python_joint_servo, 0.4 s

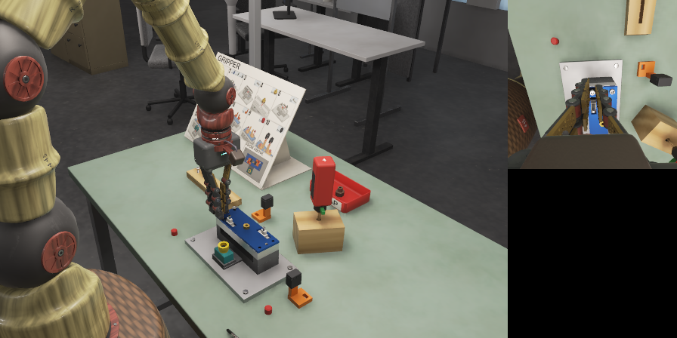R joints -17 4 38 103 -1 34 -64, 478 139 98, 0 -1 -100, 99 -14 0, 10. Torso joints 255. Camera -100 -562 735, 60 61 -51, 71 -70 0
arm.servo_j([-0.303, 0.074, 0.667, 1.803, -0.010, 0.598, -1.121])
arm.gripper.move(0.010)
torso.move(0.255)

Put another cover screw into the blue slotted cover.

arm.servo_j([-0.300, 0.075, 0.666, 1.802, 0.002, 0.604, -1.143])
arm.gripper.move(0.025)
